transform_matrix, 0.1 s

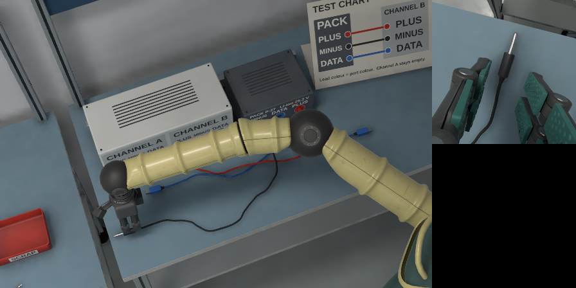R 821 300 80, 2 5 -100, 90 -44 0, 39. Camera -40 609 1850, 42 -31 -85, -68 -73 -7
matrix: 0.441 0.897 0.020 0.821 0.896 -0.441 0.047 0.300 0.051 -0.002 -0.999 0.080; gripper: 0.039

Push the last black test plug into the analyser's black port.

matrix: 0.443 0.896 0.020 0.821 0.895 -0.444 0.047 0.300 0.051 -0.003 -0.999 0.064; gripper: 0.031
